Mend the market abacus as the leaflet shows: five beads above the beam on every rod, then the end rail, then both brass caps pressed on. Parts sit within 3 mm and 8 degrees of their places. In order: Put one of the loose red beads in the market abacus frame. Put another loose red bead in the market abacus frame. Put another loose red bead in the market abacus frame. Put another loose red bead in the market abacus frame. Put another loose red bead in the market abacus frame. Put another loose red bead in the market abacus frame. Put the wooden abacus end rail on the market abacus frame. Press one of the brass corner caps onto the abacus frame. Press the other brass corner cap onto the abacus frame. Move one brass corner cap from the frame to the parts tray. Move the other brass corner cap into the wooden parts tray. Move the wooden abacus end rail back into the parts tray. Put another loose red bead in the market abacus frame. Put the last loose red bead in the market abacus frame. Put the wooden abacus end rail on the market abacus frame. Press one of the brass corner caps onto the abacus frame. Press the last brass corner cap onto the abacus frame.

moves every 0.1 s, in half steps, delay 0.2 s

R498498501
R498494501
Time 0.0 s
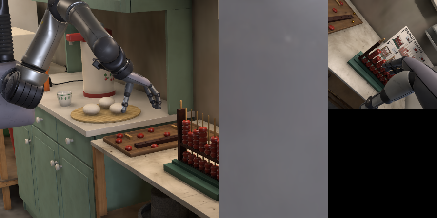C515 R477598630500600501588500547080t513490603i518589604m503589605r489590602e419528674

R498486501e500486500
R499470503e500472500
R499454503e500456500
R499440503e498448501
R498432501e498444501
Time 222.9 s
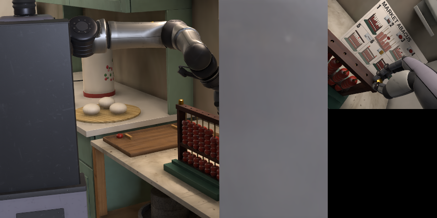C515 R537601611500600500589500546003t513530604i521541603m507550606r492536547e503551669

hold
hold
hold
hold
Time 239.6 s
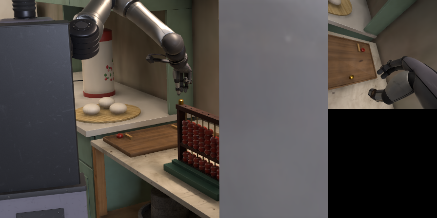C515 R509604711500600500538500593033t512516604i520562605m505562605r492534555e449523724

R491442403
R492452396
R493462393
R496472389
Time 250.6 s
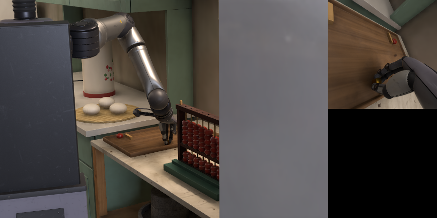C515 R495653719500600500538500593007t512529604i520548606m506548605r491536547e458549727

hold
hold
Rt500506498i499496499m500497499
Rt500501500i500501500m500499500
Rt500499500i500502500m500502500
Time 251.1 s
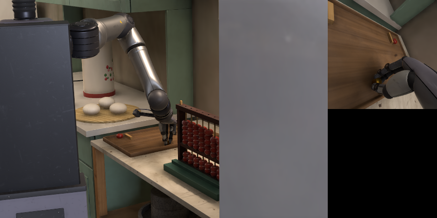C515 R495653719500600500538500593007t512529604i520548606m506548605r491536547e458549727

Rt500498500i500503500m500503500
Rt500497500i500504500m500504500
Rt500492500i500510500m500508500r500499502
Rt500489500i500512499m500512500r500499504
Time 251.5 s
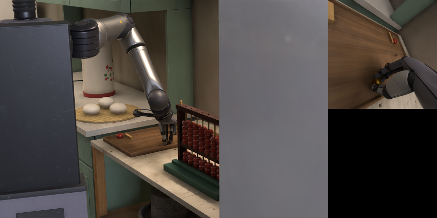C515 R495653719500600500538500593011t512526605i520550606m505550605r491536547e458550727

Rt500492500m500509500r500499504
Rr501499505
Ri500501500r501499504
Rr501499504
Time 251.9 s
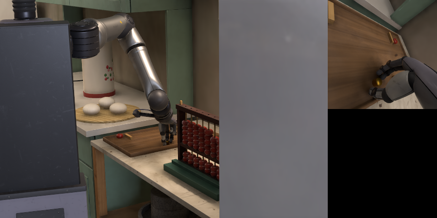C515 R495653719500600500538500593031t512517605i520561605m506561605r491535550e458550727

hold
hold
Rt501501500
hold
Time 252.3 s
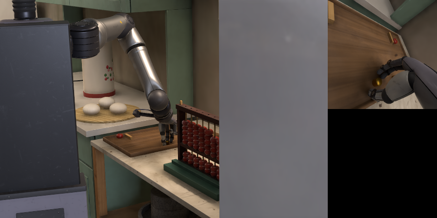C515 R495653719500600500538500593033t513516605i520562605m506562605r492534555e458550727

hold
R499494498t500497500i500503500m500503500
R499488498
R500476500i500503500m500503500
R498468501t500498500
R500456500e484468504
R502444499
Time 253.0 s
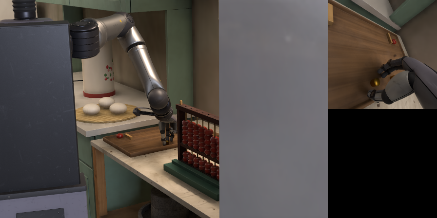C515 R495651720500600500538500593038t512514605i520565605m506565605r492534555e458548727

R501432497
R501422497
R501414493
R502412490
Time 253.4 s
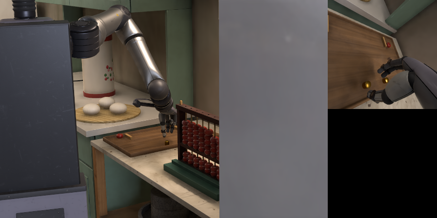C515 R496643719500600500538500593040t512513605i520565605m506566605r492534555e456543728

R504410486
R508412480
R508412477
R510412472
